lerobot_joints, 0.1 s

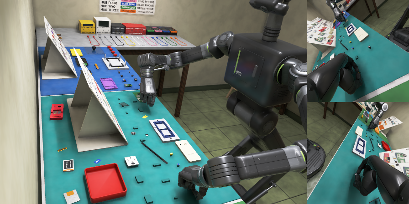R joints 39 48 -36 102 85 -77 -45, 433 -204 27, 0 0 -100, 18 98 0, 0, tips 18 37 106, 19 53 107, 6 44 64, -10 42 58, -22 41 52. L joints 70 55 -77 68 118 -74 -86, 494 330 4, 0 0 -100, 1 100 0, 0, tips 17 -36 106, 19 -53 108, 6 -44 68, -10 -41 61, -21 -40 55. Torso joints 279. Base. Camera 908 790 634, -39 -79 -47, -92 39 12
{"right_j1.pos": 38.9, "right_j2.pos": 48.2, "right_j3.pos": -35.5, "right_j4.pos": 102.3, "right_j5.pos": 85.2, "right_j6.pos": -77.4, "right_j7.pos": -45.5, "right_grip.pos": 0, "right_thumb_x.pos": 18.0, "right_thumb_y.pos": 37.4, "right_thumb_z.pos": 106.0, "right_index_x.pos": 19.4, "right_index_y.pos": 52.9, "right_index_z.pos": 107.0, "right_middle_x.pos": 6.4, "right_middle_y.pos": 44.4, "right_middle_z.pos": 64.3, "right_ring_x.pos": -9.7, "right_ring_y.pos": 41.8, "right_ring_z.pos": 57.8, "right_little_x.pos": -21.5, "right_little_y.pos": 41.3, "right_little_z.pos": 52.5, "left_j1.pos": 70.0, "left_j2.pos": 55.0, "left_j3.pos": -77.2, "left_j4.pos": 68.5, "left_j5.pos": 117.5, "left_j6.pos": -74.0, "left_j7.pos": -86.4, "left_grip.pos": 0, "left_thumb_x.pos": 17.4, "left_thumb_y.pos": -36.1, "left_thumb_z.pos": 106.2, "left_index_x.pos": 18.9, "left_index_y.pos": -52.7, "left_index_z.pos": 108.2, "left_middle_x.pos": 6.4, "left_middle_y.pos": -44.2, "left_middle_z.pos": 68.5, "left_ring_x.pos": -9.7, "left_ring_y.pos": -40.9, "left_ring_z.pos": 61.1, "left_little_x.pos": -20.9, "left_little_y.pos": -40.2, "left_little_z.pos": 55.4, "t1.pos": 278.7, "forward.pos": 0.0, "left.pos": 0.0, "turn_left.pos": 0.0}

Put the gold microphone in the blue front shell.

{"right_j1.pos": 38.9, "right_j2.pos": 48.2, "right_j3.pos": -35.5, "right_j4.pos": 102.3, "right_j5.pos": 85.2, "right_j6.pos": -77.4, "right_j7.pos": -45.5, "right_grip.pos": 0, "right_thumb_x.pos": 18.2, "right_thumb_y.pos": 39.5, "right_thumb_z.pos": 104.2, "right_index_x.pos": 19.6, "right_index_y.pos": 51.5, "right_index_z.pos": 105.6, "right_middle_x.pos": 6.4, "right_middle_y.pos": 44.5, "right_middle_z.pos": 64.3, "right_ring_x.pos": -9.8, "right_ring_y.pos": 41.3, "right_ring_z.pos": 58.4, "right_little_x.pos": -21.2, "right_little_y.pos": 41.3, "right_little_z.pos": 52.4, "left_j1.pos": 70.2, "left_j2.pos": 55.2, "left_j3.pos": -77.1, "left_j4.pos": 68.7, "left_j5.pos": 117.5, "left_j6.pos": -74.3, "left_j7.pos": -86.1, "left_grip.pos": 0, "left_thumb_x.pos": 17.6, "left_thumb_y.pos": -38.4, "left_thumb_z.pos": 104.9, "left_index_x.pos": 18.9, "left_index_y.pos": -50.6, "left_index_z.pos": 106.6, "left_middle_x.pos": 6.3, "left_middle_y.pos": -43.7, "left_middle_z.pos": 68.8, "left_ring_x.pos": -9.8, "left_ring_y.pos": -40.8, "left_ring_z.pos": 60.9, "left_little_x.pos": -20.5, "left_little_y.pos": -40.2, "left_little_z.pos": 55.4, "t1.pos": 278.7, "forward.pos": 0.1, "left.pos": 0.1, "turn_left.pos": 0.0}
